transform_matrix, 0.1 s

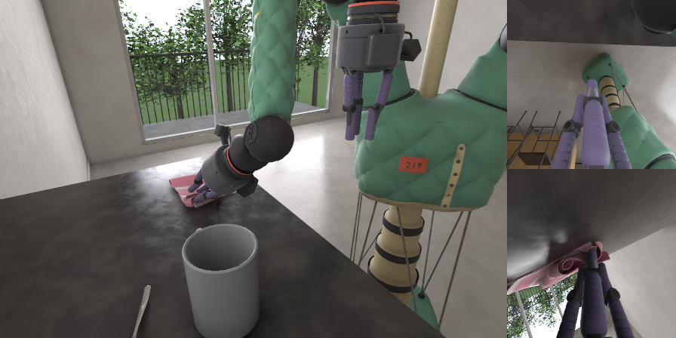R 458 -513 32, -27 -72 -64, 93 -36 2, 16. L 487 -205 197, 0 0 -100, -26 -97 0, 20. Camera 947 -228 333, -87 -28 -41, -29 96 -3
right matrix: 0.246 0.931 -0.268 0.458 0.588 -0.363 -0.723 -0.513 -0.771 0.020 -0.637 0.032; gripper: 0.016
left matrix: 0.966 -0.260 0.004 0.487 -0.260 -0.966 0.000 -0.205 0.004 -0.001 -1.000 0.197; gripper: 0.020

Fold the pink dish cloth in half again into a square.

right matrix: 0.247 0.931 -0.269 0.460 0.587 -0.364 -0.723 -0.508 -0.771 0.021 -0.636 0.037
left matrix: 0.966 -0.260 0.003 0.487 -0.260 -0.966 -0.001 -0.204 0.003 0.000 -1.000 0.197
